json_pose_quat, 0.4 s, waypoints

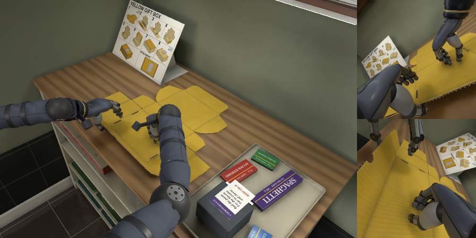R 721 -55 900, 2 2 -100, 64 77 3, 15, tips 16 30 125, 21 61 125, 4 61 125, -12 61 122, -28 63 109. L 671 96 956, 32 -9 -94, -91 25 -33, 61, tips 15 -10 124, 21 -86 126, 4 -86 125, -12 -87 122, -28 -89 109. Base. Camera 76 -450 1653, 68 31 -66, 44 -90 3
{"right": {"position": [0.721, -0.055, 0.900], "rotation": [0.007, 0.341, 0.940, 0.016], "gripper": 0.015, "thumb": [0.016, 0.030, 0.125], "index": [0.021, 0.061, 0.125], "middle": [0.004, 0.061, 0.125], "ring": [-0.012, 0.061, 0.122], "little": [-0.028, 0.063, 0.109]}, "left": {"position": [0.671, 0.096, 0.956], "rotation": [0.102, -0.598, 0.784, -0.134], "gripper": 0.061, "thumb": [0.015, -0.010, 0.124], "index": [0.021, -0.086, 0.126], "middle": [0.004, -0.086, 0.125], "ring": [-0.012, -0.087, 0.122], "little": [-0.028, -0.089, 0.109]}, "base": [0.000, 0.000, 0.000]}

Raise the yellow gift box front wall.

{"right": {"position": [0.720, -0.055, 0.893], "rotation": [0.005, 0.341, 0.940, 0.016], "gripper": 0.016, "thumb": [0.018, 0.030, 0.125], "index": [0.021, 0.061, 0.126], "ring": [-0.012, 0.062, 0.122], "little": [-0.028, 0.064, 0.109]}, "left": {"position": [0.675, 0.094, 0.954], "rotation": [0.098, -0.602, 0.782, -0.128], "gripper": 0.058, "thumb": [0.017, -0.013, 0.124]}}
